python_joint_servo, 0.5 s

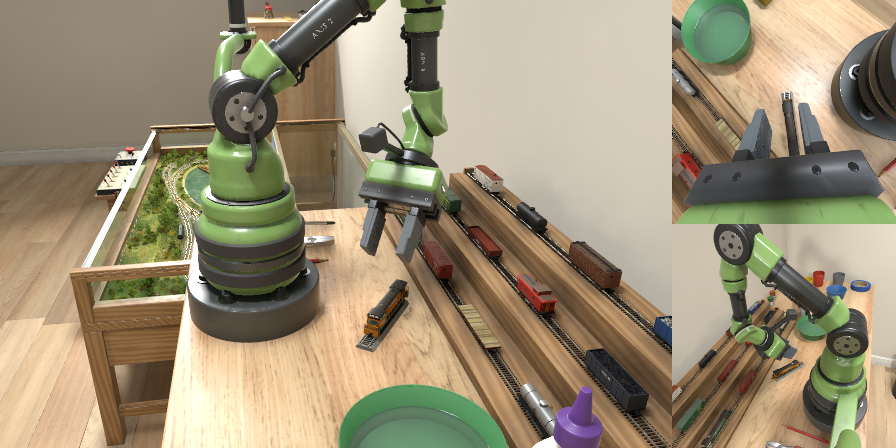R joints -6 44 132 -59 53 -19, 165 -73 107, -39 -54 -74, -81 59 0, 36. Camera 2 -683 416, 15 90 -41, 99 -16 0
arm.servo_j([-0.098, 0.766, 2.297, -1.028, 0.918, -0.324])
arm.gripper.move(0.036)

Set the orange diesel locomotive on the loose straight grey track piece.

finish()
